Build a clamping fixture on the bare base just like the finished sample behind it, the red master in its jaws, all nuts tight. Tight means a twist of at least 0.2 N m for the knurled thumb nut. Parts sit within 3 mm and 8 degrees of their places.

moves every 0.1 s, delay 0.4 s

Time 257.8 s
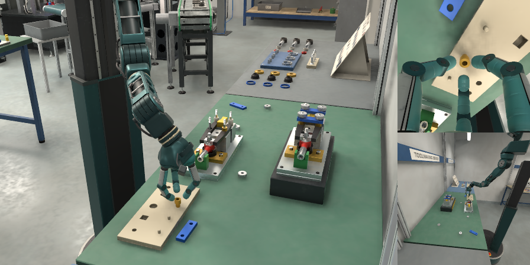C525 R486660494500600500404500529027t500478653i519511653m481511653e453585561

hold
hold
Rt500505500i496497500m505497500
hold
Rt500505500i495497500m505497500
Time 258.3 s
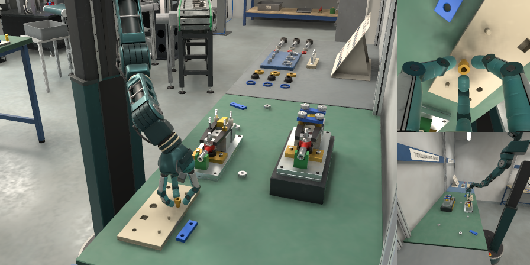C525 R486663494500600500404500529027t500478653i519511653m481511653e453585560

Rt500505500i495497500m505497500
Rt500505500i495497500m505497500
Rt500501499i499499499m501499499
Rt500506497i491495495m509495495
Rt500512493i484491490m516491490
Rt500517491i479488486m521488486
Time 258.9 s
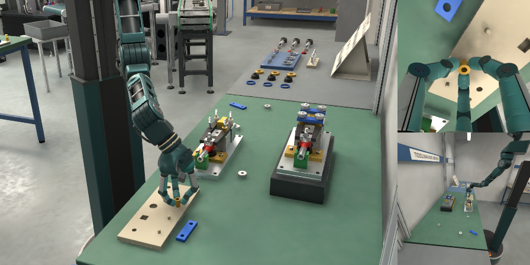C525 R486663494500600500404500529015t500485653i514508653m486508653e453585560

Ri480488487m520489487
Rt500515492
hold
hold
R501488501
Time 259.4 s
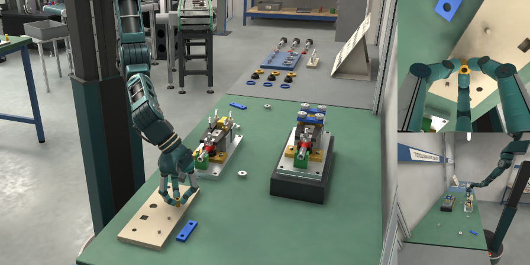C525 R486663494500600500404500529011t500487652i513507652m488507652e453585560

R502476505500499500500
R506471520500497500500
R510471536500495500500
R513475547500493500500
R513480550499491501500
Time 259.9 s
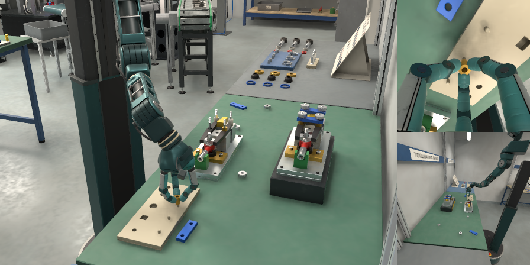C525 R486658495500600500404500529011t500487652i513507652m488507652e453587563

R514483551500490501500
R514484551500490501500
R514484551500489501500
R514484551500488501500
R515484552500486500500
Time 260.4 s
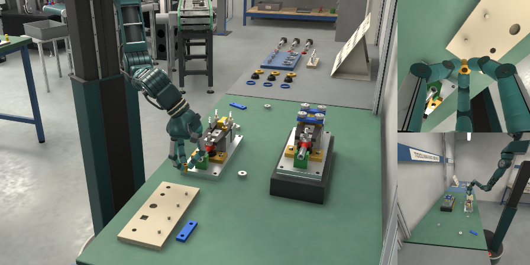C525 R492645519500600498401500515011t500487652i513507652m488507652e451598583

R515484552500485500500i479488486m519490488
R514484551500485501500
R514484551500484501500
R514485551500483501500
R514486550501483501500
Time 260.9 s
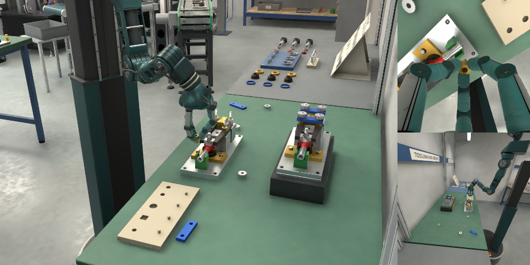C525 R499636546499600495400499491011t500487652i513507652m488507652e448602599

R514493548501482501500m519490488
R513501543501484501500m519491488
R508510527501490501500m519491488
R504514511501496500500m519491488
R501510502t500514493m519491489
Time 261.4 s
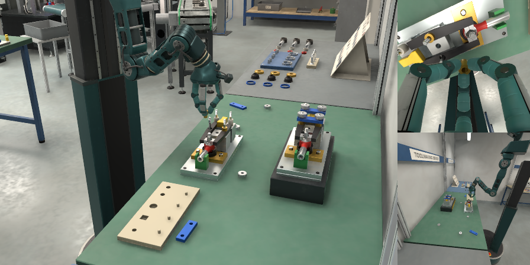C525 R506629573499600494408496461011t500487652i513507652m488507652e447603607

R500504500m519491489
Rm519491488
Rm519491488
R500501500m519491488
R500505500501499499500m519491488
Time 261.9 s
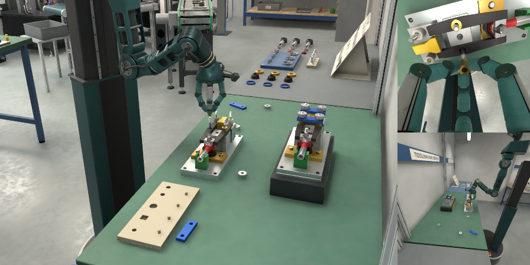C525 R508633581498600494412496453011t500487652i513507652m488507652e444603609

R500509500m519491488
R500507499m519491488
Rm519491488
Rm519491488
Rm519491488
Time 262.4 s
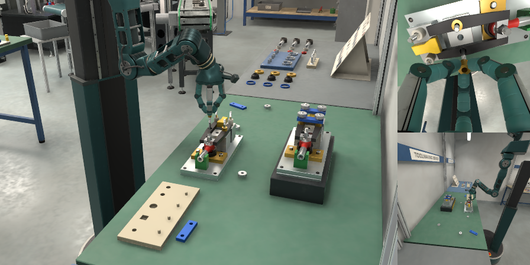C525 R508635581499600495412497452011t500487652i513507652m489507652e443603610

R500501500m519491488
R500506500m519492488
R500513500m519492488
R500517500m519492489
R501517500m519492489
R502514500m519492489
R502511500m519492489
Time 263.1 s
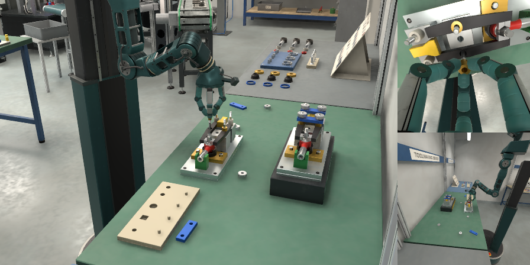C525 R508638581499600495412497452011t500487652i513507652m489507652e442603610

R502506500t501514493m519492489
Rt501514493m520492489
Rt501514493m520492489
Rt501514493m520492489
R501501500t501514493m520492488
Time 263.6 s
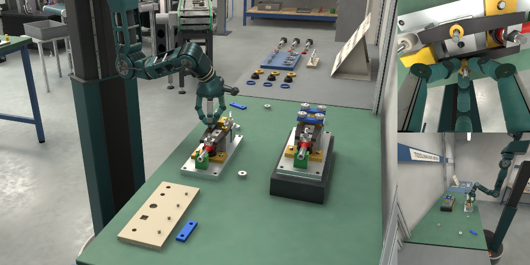C525 R509645581499600495412497452011t500487652i513507652m488507652e441603611

R500503500t501513493m520492488
R499504500t501514493m520492488
R499503500t501514493m520492489
Rt501514493m520492489
Rm520492489
Rm520492489
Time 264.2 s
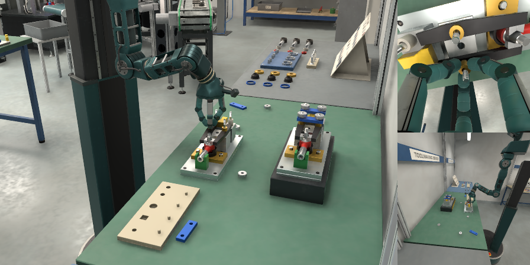C525 R508646581499600495412497452011t500487652i513507652m488507652e440603612

Rm520493489
Rt501514492m520493488
Rt501514492m520493488
R499500500t501514493m520493489
Rt501514493m520493489
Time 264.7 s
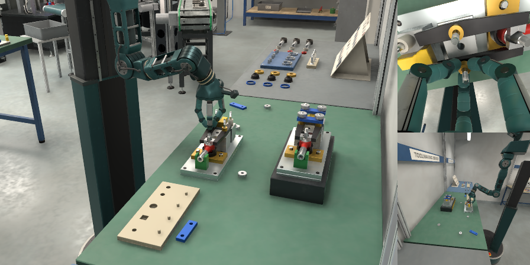C525 R508647581499600495412497452011t500487652i513507652m488507652e440603612

Rt501514493m520493489
Rt501514493m520493489
Rt501514493m520493489
Rt500507497i489493494m510496495
Rt500501500i499500500m501500500
Rt500499500i501500500m499500500
Rt500498500i501501500m499501500
Rt500498499i501501499m499501499
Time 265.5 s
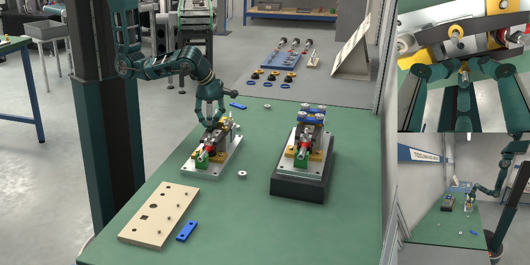C525 R508647581499600495412497452011t500487652i513507652m489507652e440603612

Rt500497499i502501499m498501499
Rt500496500i503502500m497502500
Rt500497500i502501500m497502500
hold
hold
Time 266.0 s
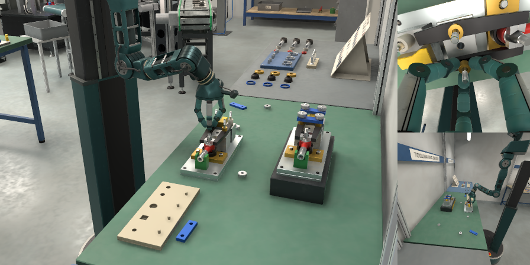C525 R508647581499600495412497452017t500483652i516509652m486508652e440603612

R500494500
R500483500
R500475499m499500500
R500473499
R500480500
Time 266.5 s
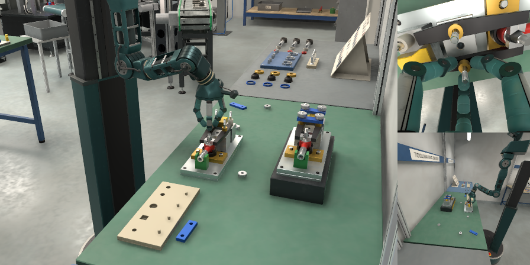C525 R508646581499600495412497452023t500480652i517510652m483510652e440603612

R500491500
hold
hold
hold
Rt500496502i503502502m497502502
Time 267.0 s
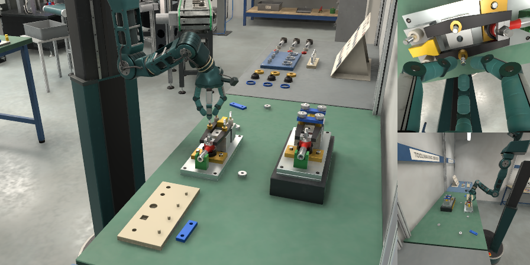C525 R508635581500600495412497452023t500480652i517510652m483510652e443603610

Rt500481506i516509505m484509505
Rt500459506i536521505m464521505
Rt500448500i547527499m453527499
Rt500457495i540523495m460523495
Rt500474494
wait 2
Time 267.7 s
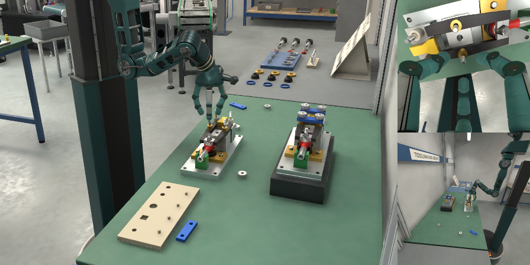C525 R508635581499600495412497452079t500451659i541524658m459524658e443603610

hold
hold
hold
R502493507500498500500t500509500i496497500m505497500
R505486515500496500500t500513500i491495500m510494500
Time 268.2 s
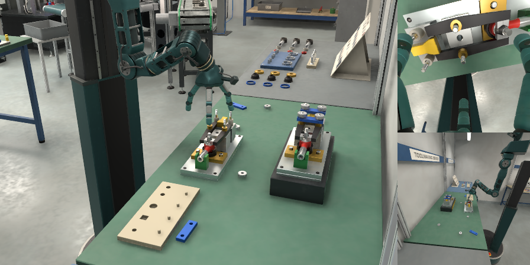C525 R508635581499600495412497452148t500415653i572542653m428542652e443603610

R508486525501493500500t500512500i490494500m510494500
R510491532501492500500t500508500i491495500m510494500
R512495537501491500500t500505500i491495500m510494500
R513498540501491500500t500504500i491495500m510494500
R514500542501492500500t500505500i491495500m510494500
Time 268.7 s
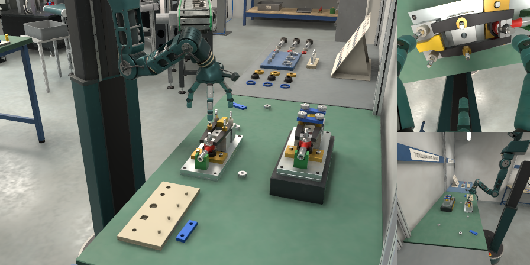C525 R509632585500600495414497449133t500426653i566538653m435537653e444603609

R513501541501493500500t500507500i491495500m510494500
R513501541501494500500t500508500i491495500m510494500
R513502541501495500500t500508500i490494500m510494500
R513502542502496500500t500508500i490494500m510494495
R513501542t500509500i490494495m510494490
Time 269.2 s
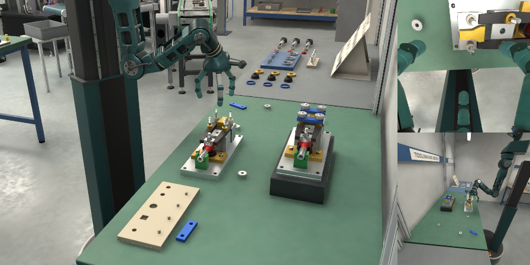C525 R516630606500600496424497435105t500435653i552530653m450529653e446603611

R513501541501498499500t500509500i490494489m510494486
R513501541501498499500t500510498i490494485m504498493
R513501541t500512492i496498493m504498493
R513501541502500500500t500512489i496498494
R513501541t500511487m502499497
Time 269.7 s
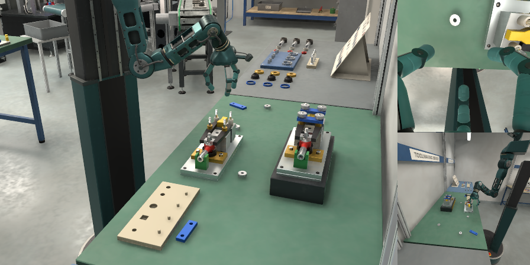C525 R523631629499600497429498430072t500448653i537521650m467519646e452602614

R514501542t500508496i495497496m503498498
R513501542501501499500t500498501i500500499m501500500
R513502541t500499498
R512509538501501499500t500501497i498499499m502499499
R511517536t500506498i493496497m507496497
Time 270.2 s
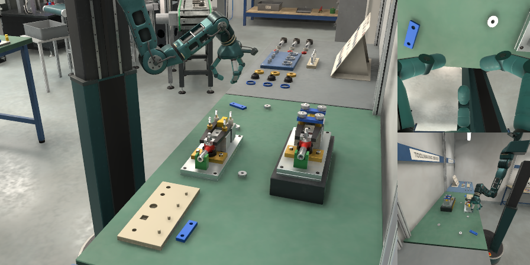C525 R530632652499600498430498429048t500467640i528516637m472516636e462600621

R509526530501501500500t500501498i501500500m499501500
R507532523
R506537516
R504540511501500499500
R502540507
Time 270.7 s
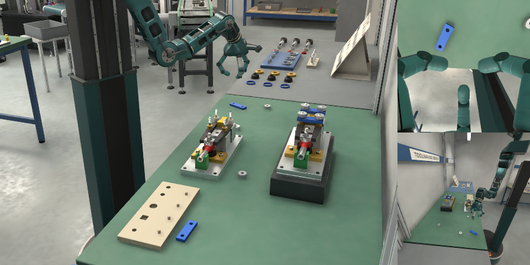C525 R536637673500600499428499430039t500470639i523513635m477513635e469596630

R501539504
R501534501
R500527500
R500515499
hold
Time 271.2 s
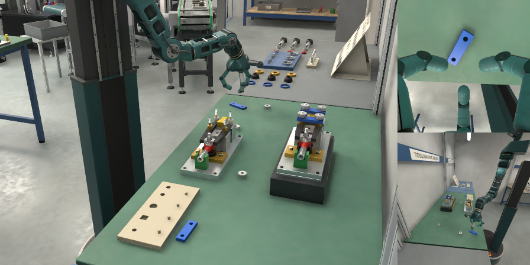C525 R538658681500600499428499431047t500468637i527516636m473516636e471595633

hold
hold
R500507501
R499513501
R499515501
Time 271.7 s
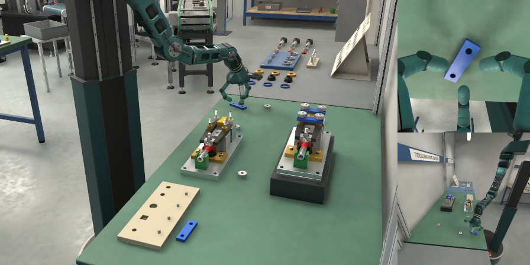C525 R538667681500600500428500431047t500468637i528516636m473516636e472594633

R500513500
R500507499
hold
hold
hold
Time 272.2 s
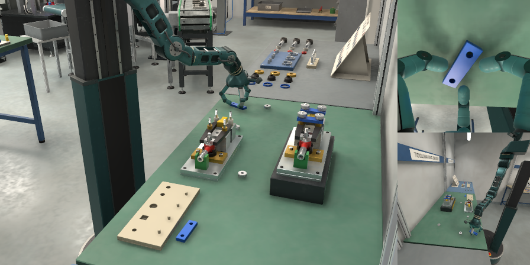C525 R538672681500600500428500431047t500468637i528516636m473516636e474593634

Rt500504500i496498501m504498501
hold
Ri496498500m504498500
Rt500505500i495497500m505497500
Rt500505500i495497500m505497500
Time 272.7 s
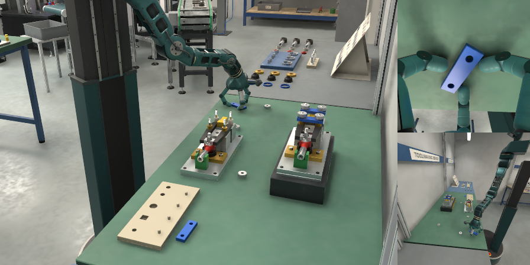C525 R538673681500600500428500431046t500469637i527516636m473516636e474593634

Ri495497500m505497500
Rt500498499i500500499m505497499
Rt500498499m505497499
Rt500502498i496498498m503498498
Rt500507497i492495496m504498496
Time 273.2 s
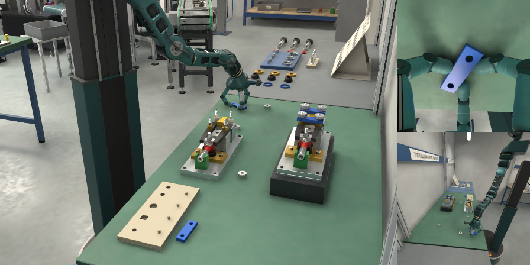C525 R538673681500600500428500431032t500474637i521512637m479512637e474593634

R500500500t500509496i490494495m506496495
Ri493496496
Rt500507497m505496497
Ri495496497m504497497
Ri495496497m504496498
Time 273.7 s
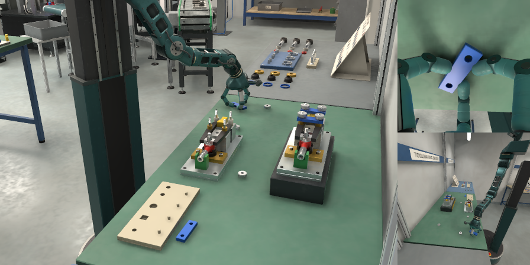C525 R538673681500600500428500431028t500473636i517510635m483510635e474593634

Ri495496497m503496498
Ri496496496m503496497
R500495500501500499500i496495496m503496497
R500485500501500498500i496495496m503496497
R499472500502500497500t500508496i496495497m503495497
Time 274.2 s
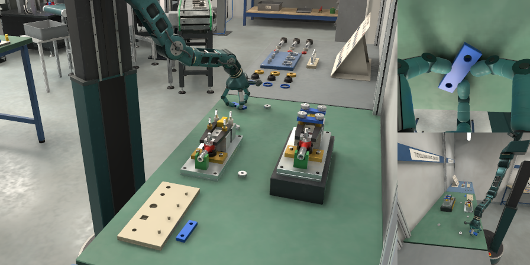C525 R538673681500600500428500431027t500473636i517510635m484509635e474593634

R499461499504500494500i497495497m502495497
R498455499506500492500i497495497m502495497
R498454499507500491500i497495497m502495498
R499454499506500491500i497495497m502495498
R499455499506500491500i497494497m502495498
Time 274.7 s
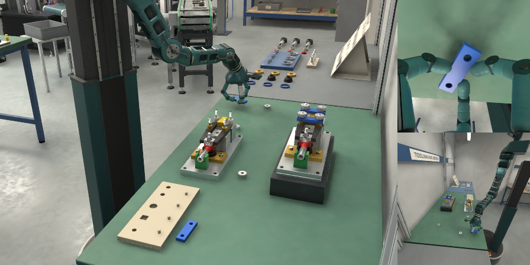C525 R538662681506600504428507431026t500473636i516509635m484509635e468597630

R499459500505500492500i497494497m501495498
R499468499503500495500i497494497m501494498
R500479500502500498500i497494497m501494498
Ri498494497m501494498
R501498500i498494497m501494498
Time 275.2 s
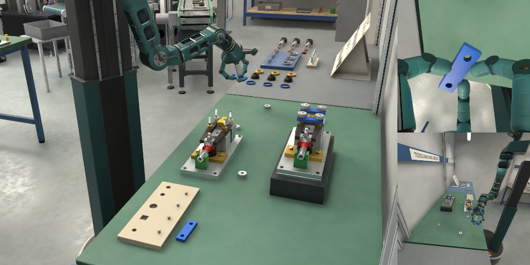C525 R538638681523596516431527433026t500473636i516509635m484509636e459600624

Ri498494497m501494498
R500500500i498494497m501494498
Ri498494497m501494498 B501500497
Ri498494497m501494498 B505500487
Ri498494497m501494498 B511500473
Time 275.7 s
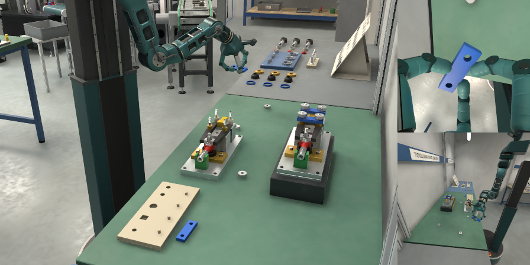C525 R538632681524595517432530433026t500473636i516509635m484509636e459600624

R501500498i498494497m501494498 B518499460
Ri498494497m501494498 B523499448
R502500496i498494497m501494498 B526499439
Ri498494497m501494498 B529498432
Ri498494497m501494498 B531498427
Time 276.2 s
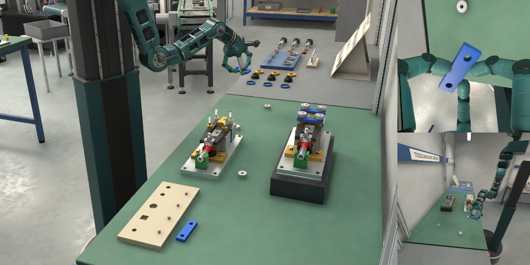C525 R544632670526595515427529438026t500473636i516509635m484509636e461600619

Ri498494497m501494498 B532498427
R499499499i498494497m501494498 B530498429
Ri498494497m501494498 B529498432
Ri498494497m501494498 B526498439
Ri498494497m501494498 B522499449
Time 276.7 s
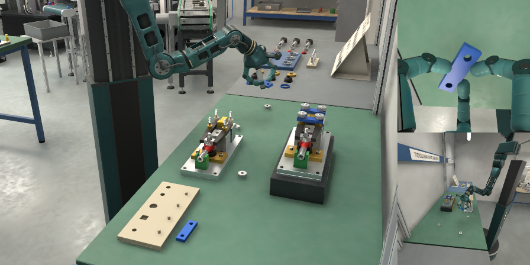C525 R561632624528595508414529459026t500473636i516509635m484509636e467600597

R499500502i498494497m501494498 B517499461
Ri498494497m501494498 B511499473
Ri498494497m501494498 B505500486
R500499503i498494497m501494498
Ri498494497m501494498
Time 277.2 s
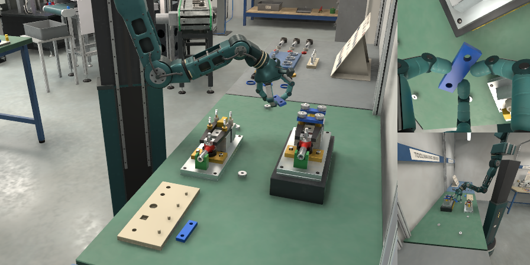C525 R565632584530595503407530479026t500473636i516509635m484509636e467600578

Ri498494497m501494498
R500500500i498494497m501494498
Ri498494497m501494498
Ri498494497m501494498
Ri498494498m501494498
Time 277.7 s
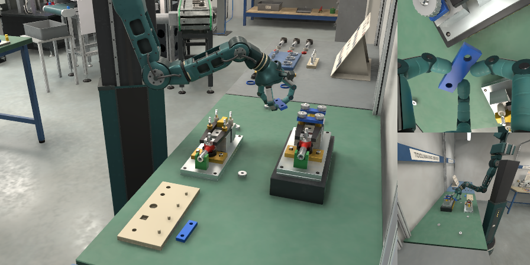C525 R564632581530595501406529481026t500473636i516509635m484509636e467600576

Ri498494498m501494498
Ri498494498m501494498
Ri498494497m501494498
R494494499500499500500i498494497m501494498
R486486498499497501500i499494497m501494498
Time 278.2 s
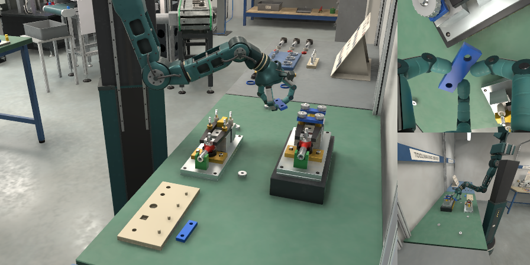C525 R564632581530595501406529481026t500473636i516509635m484509636e467600576

R477486498497492502500i499494497m501494498
R471492498496487504500i499494497m501494498
R470497497495484505500i499494497m501494498
R473500497495483505500i499494497m501494497
R476502498496483506500i499494497m501494497
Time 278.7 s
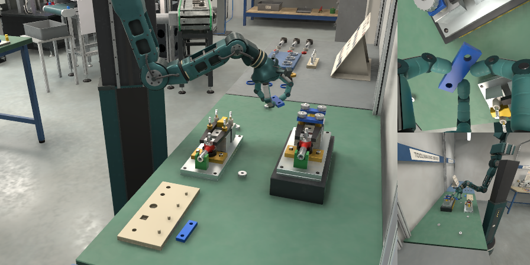C525 R559628580528596501407528475026t500473636i516509635m484509636e464601576

R478503498496483506500i499494498m501494498
R478503497496483506500t500508495i499494497m501494498
R478502498497483506500i499494497m501494498
R478502498498483505500i499494498m501494498
R478502498498483505500i499494498m501494498
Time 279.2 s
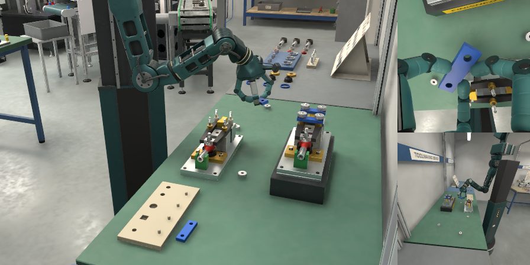C525 R544628579519598500418516445026t500473636i517510635m484509635e459602575

R478502498497483506500i499494498m501494498
R477503498497483506500i499494498m501494498
R475504497498483506500i499494498m501494498
R473505497499483506500i499494498m501494498
R471510498499485505500i499494498m501494498
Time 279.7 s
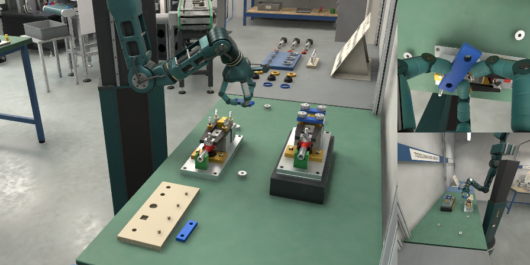C525 R532629578510599499439506421026t500473636i517510635m484509636e457603574

R469517498499488505500i499494498m501494498
R477519498500492504500i499494498m501494498
R489518499i499494498m501494498
R498512500i499494498m501494498
R500505500i499494498m501494498
